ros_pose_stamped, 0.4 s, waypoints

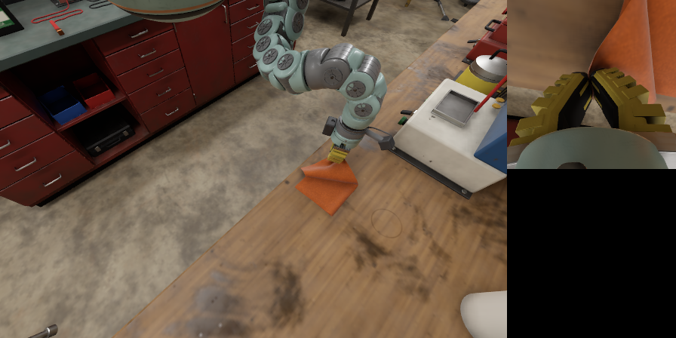R 422 -283 47, -1 0 -100, -39 -92 1, 1. Camera 202 -629 522, -1 52 -85, 100 2 0
pose: {position: {x: 0.4223, y: -0.2826, z: 0.0469}, orientation: {x: 0.980, y: -0.197, z: -0.004, w: 0.003}}
gripper: {position: 0.0005}

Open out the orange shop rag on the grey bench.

pose: {position: {x: 0.4732, y: -0.2617, z: 0.0437}, orientation: {x: 0.900, y: -0.435, z: -0.006, w: -0.001}}
gripper: {position: 0.0000}
